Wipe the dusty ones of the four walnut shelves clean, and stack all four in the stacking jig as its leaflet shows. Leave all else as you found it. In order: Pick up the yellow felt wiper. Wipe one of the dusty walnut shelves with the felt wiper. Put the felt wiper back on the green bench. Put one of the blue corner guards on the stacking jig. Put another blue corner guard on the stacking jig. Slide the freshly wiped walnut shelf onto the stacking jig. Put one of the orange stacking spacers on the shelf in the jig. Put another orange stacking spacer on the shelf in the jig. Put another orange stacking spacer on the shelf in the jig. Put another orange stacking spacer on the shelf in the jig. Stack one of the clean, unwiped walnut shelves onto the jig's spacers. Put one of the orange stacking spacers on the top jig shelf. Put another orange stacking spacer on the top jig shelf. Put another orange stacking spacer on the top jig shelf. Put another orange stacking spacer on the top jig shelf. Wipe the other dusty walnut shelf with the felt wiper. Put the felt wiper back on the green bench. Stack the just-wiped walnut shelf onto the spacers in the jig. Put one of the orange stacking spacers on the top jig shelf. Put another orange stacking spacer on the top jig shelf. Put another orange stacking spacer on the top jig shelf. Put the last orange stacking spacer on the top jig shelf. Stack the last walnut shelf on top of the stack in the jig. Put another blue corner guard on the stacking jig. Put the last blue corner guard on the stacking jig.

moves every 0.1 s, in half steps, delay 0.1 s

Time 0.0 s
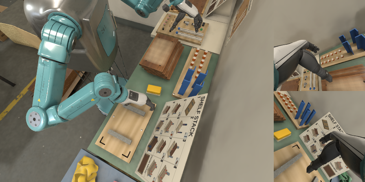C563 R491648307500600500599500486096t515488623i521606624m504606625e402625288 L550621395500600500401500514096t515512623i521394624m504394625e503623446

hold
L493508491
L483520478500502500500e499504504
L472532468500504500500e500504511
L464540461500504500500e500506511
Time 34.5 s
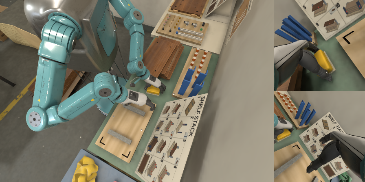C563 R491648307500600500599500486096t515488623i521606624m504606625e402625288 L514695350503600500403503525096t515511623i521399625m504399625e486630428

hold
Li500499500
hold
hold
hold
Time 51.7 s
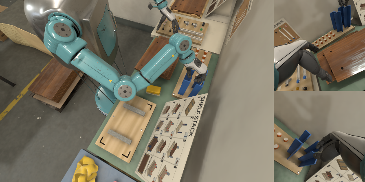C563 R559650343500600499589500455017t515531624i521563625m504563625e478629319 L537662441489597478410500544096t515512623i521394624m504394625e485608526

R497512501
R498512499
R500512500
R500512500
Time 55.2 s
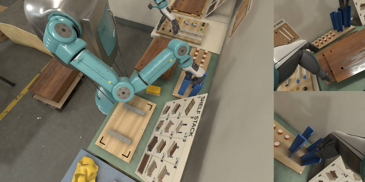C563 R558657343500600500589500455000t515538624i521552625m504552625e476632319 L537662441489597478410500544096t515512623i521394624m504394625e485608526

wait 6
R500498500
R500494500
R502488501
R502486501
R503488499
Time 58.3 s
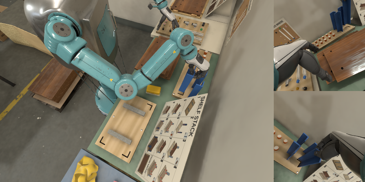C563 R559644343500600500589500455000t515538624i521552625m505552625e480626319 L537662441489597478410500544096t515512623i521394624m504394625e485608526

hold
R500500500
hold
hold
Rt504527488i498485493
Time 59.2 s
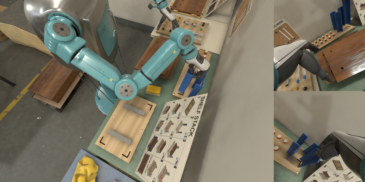C563 R559644343500600500589500455000t516538624i517553625m505551625e480626319 L537662441489597478410500544096t515512623i521394624m504394625e485608526

Ri503483492m500491495
hold
hold
Ri499484493
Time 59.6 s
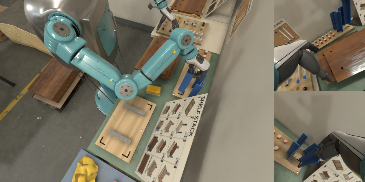C563 R559644343500600500589500455000t517538624i521553625m505551625e480626319 L537662441489597478410500544096t515512623i521394624m504394625e485608526

hold
hold
Rt502526488i503481491m500492496
hold
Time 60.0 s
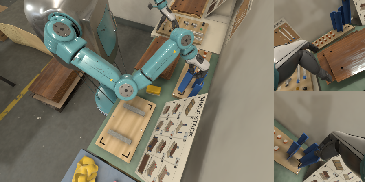C563 R559644343500600500589500455000t516539624i516554625m505551625e480626319 L537662441489597478410500544096t515512623i521394624m504394625e485608526

hold
Rt501526488i499484492
hold
hold
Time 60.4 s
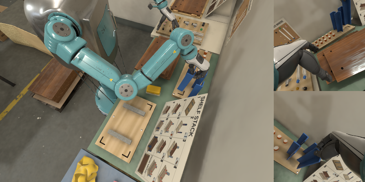C563 R559644343500600500589500455000t516539624i520553625m504552626e480626319 L537662441489597478410500544096t515512623i521394624m504394625e485608526

hold
hold
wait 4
Rt500525488i500483492m501490494
hold
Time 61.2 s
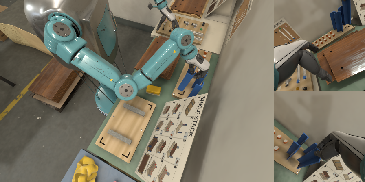C563 R559644343500600500589500455000t516539624i519554625m504552625e480626319 L537662441489597478410500544096t515512623i521394624m504394625e485608526

hold
hold
Ri499484493
hold
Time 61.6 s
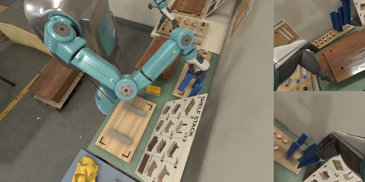C563 R559644343500600500589500455000t516539624i521553625m504552625e480626319 L537662441489597478410500544096t515512623i521394624m504394625e485608526

hold
Ri497488494
hold
R487498501
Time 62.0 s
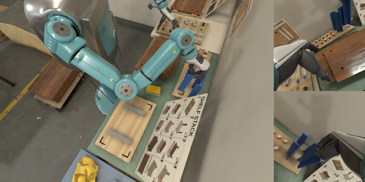C563 R559644343500600500589500455000t515539624i523552625m504553626e480626319 L537662441489597478410500544096t515512623i521394624m504394625e485608526

R466496504
R442492506
R423490505
R413490497
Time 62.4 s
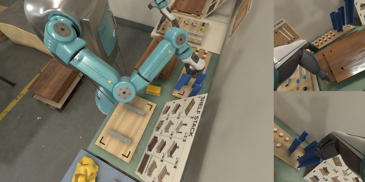C563 R550642344500600500589500455000t515539624i523553625m504553626e475629315 L537662441489597478410500544096t515512623i521394624m504394625e485608526

R414494484
R421496466
R425500450
R427502440e431496435
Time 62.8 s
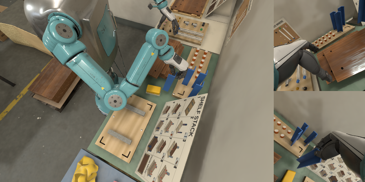C563 R532641339501600500589500455000t515539624i523553625m504553626e464633306 L537662441489597478410500544096t515512623i521394624m504394625e485608526

R423500439e421472416
R427498434e413448407
R433498428e405444417
R444502423e397446433
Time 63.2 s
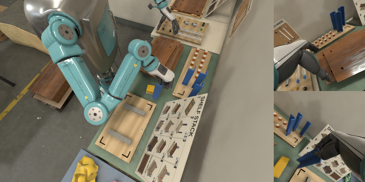C563 R518641328500600500589500455000t515539624i523553625m504553626e451627292 L537662441489597478410500544096t515512623i521394624m504394625e485608526

R451506419500500500500t502525488i497486494m501488493
R456506423e397438456
R459502433e410438468 L500500500
R462498443t502525489i499485493m498487493e422466485
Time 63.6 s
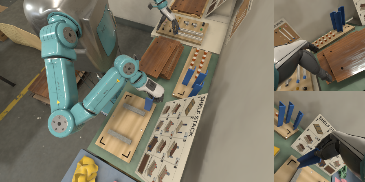C563 R506642309501600500589500455000t516539623i521553625m507553625e424612279 L537662441489597478410500544096t515512623i521394624m504394625e485608526

R463498441e428514509
R460498431e429546524
R455500421498500499500m503491495e432552534
R454502418e437546536
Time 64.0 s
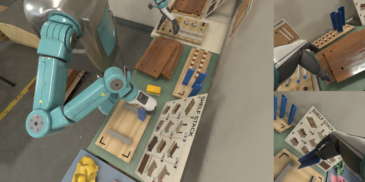C563 R498642296501600501590500456000t515538624i522553625m502551625e409618283 L537662441489597478410500544096t515512623i521394624m504394625e485608526

R452502418e447536533
R451502419m501489494
R451502419
R452502418
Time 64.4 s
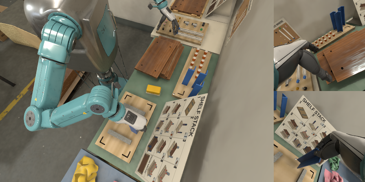C563 R488642279501600500590499456000t516539624i522553625m506552625e398625290 L537662441489597478410500544096t515512623i521394624m504394625e485608526

R450500417
R451498419498500499500
R464512437
R475528458
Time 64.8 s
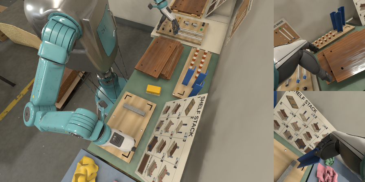C563 R478643261502600500590498456000t516539624i522553625m506552625e394627293 L537662441489597478410500544096t515512623i521394624m504394625e485608526

R488536481
R496534494
R500522500
hold
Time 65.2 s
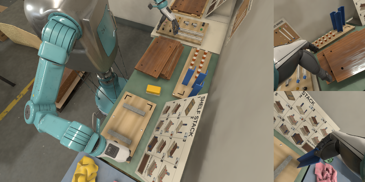C563 R475649258502600500590498456000t516539624i522553625m506552625e393629295 L537662441489597478410500544096t515512623i521394624m504394625e485608526

hold
hold
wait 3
Ri498486494m499488493
hold
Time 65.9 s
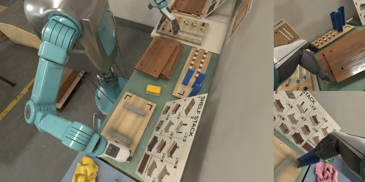C563 R475650258502600499590498456000t516539624i522553625m506552625e392629296 L537662441489597478410500544096t515512623i521394624m504394625e485608526

hold
hold
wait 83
R500500500500498500500
R503500499498496499500
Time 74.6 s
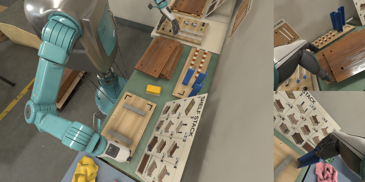C563 R475650258502600499590498457000t516539624i522553625m505552625e392629296 L537662441489597478410500544096t515512623i521394624m504394625e485608526

R503500499499494497500
R501500498499494497500
R500500500497494497500
R500500500497494497500
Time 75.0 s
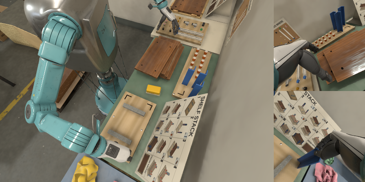C563 R476650257504600498592496460000t516539624i522553625m505552625e392630296 L537662441489597478410500544096t515512623i521394624m504394625e485608526

R503500499499494497500
R503500499499494497500
R501500498499494497500
hold
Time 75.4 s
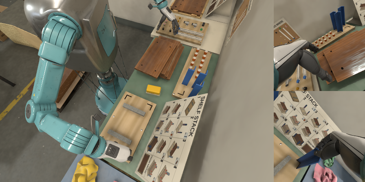C563 R476650257506600497593493465000t516539624i522553625m505552625e392630297 L537662441489597478410500544096t515512623i521394624m504394625e485608526

R500500500
hold
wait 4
Rm499489494
hold
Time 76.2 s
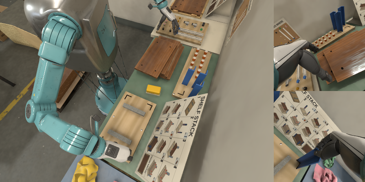C563 R476650257506600497593493465000t516539624i522553625m505552625e392630297 L537662441489597478410500544096t515512623i521394624m504394625e485608526

Rm500491495
Ri498485493m502494497
hold
hold
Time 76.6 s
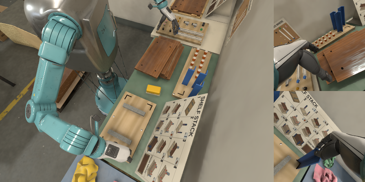C563 R476650257506600497593493465000t516539624i522553625m503552625e392630297 L537662441489597478410500544096t515512623i521394624m504394625e485608526

Rm501491495
hold
R497500503
R496502505
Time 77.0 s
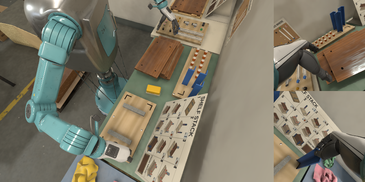C563 R476650257506600497593493465000t516539624i522553625m503552625e392630297 L537662441489597478410500544096t515512623i521394624m504394625e485608526

hold
R499500502
R502500501500498500500
R502502501
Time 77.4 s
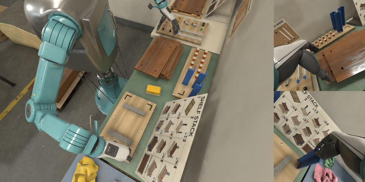C563 R476650258506600497593493465000t516539624i522553625m503552625e391630297 L537662441489597478410500544096t515512623i521394624m504394625e485608526

R500504500
R500504500
R501504498
R501506498
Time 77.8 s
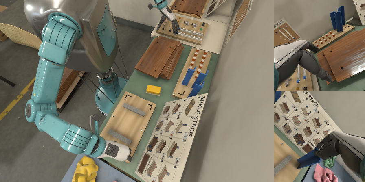C563 R476651258506600497594493466000t516539624i522553625m503552625e391630297 L537662441489597478410500544096t515512623i521394624m504394625e485608526

R500506500
R500500500
hold
R500500500
hold
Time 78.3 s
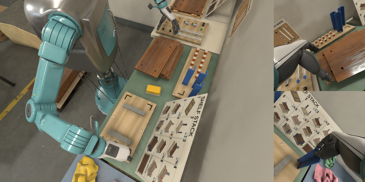C563 R476651258506600497594493466000t515539624i522553625m503552625e391630297 L537662441489597478410500544096t515512623i521394624m504394625e485608526

hold
hold
hold
hold
Rt501524489
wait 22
Rt500524489i498484492m502490495
hold
R500498500
hold
R499496502499504497500
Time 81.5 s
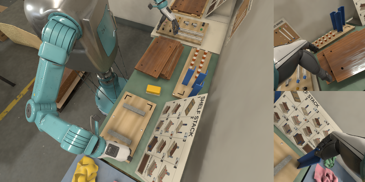C563 R476651258506600497594493466000t515539624i520553625m503553625e391630297 L537662441489597478410500544096t515512623i521394624m504394625e485608526

R499498502500508496500
hold
hold
hold
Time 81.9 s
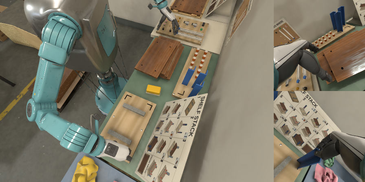C563 R476651258508600497592491463000t515539624i520553625m503553625e391632299 L537662441489597478410500544096t515512623i521394624m504394625e485608526

hold
hold
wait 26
Rt500524489i500483492m502489494
hold
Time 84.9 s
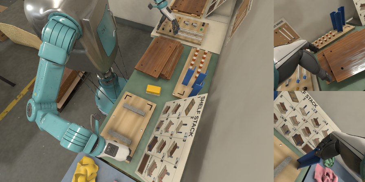C563 R476651258508600497592491463000t514539624i518553625m504552625e391632299 L537662441489597478410500544096t515512623i521394624m504394625e485608526

Ri501482491
Ri503480490m500488493
Ri501482491
Ri499487494
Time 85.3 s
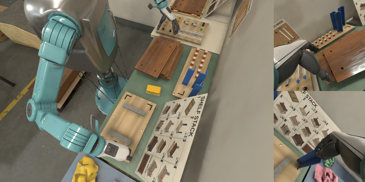C563 R476651258508600497592491463000t513538624i521552624m502552625e391632299 L537662441489597478410500544096t515512623i521394624m504394625e485608526

Rm503491495
Ri497490496
hold
Rt503525489i497489495m502489494
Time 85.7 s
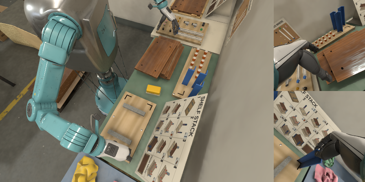C563 R476651258508600497592491463000t512539624i521552625m503553625e391632299 L537662441489597478410500544096t515512623i521394624m504394625e485608526

Ri499486493
hold
Rt504525489m501487493
Ri497491496
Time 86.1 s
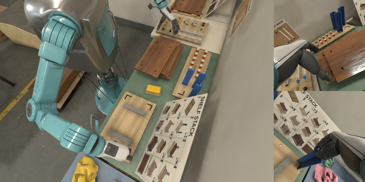C563 R476651258508600497592491463000t513538624i524550624m506554626e391632299 L537662441489597478410500544096t515512623i521394624m504394625e485608526

Rt504525489m499485492
Rm496483490
Rt504525489i497489495m498485491
Rt505525489i498487494m501489494
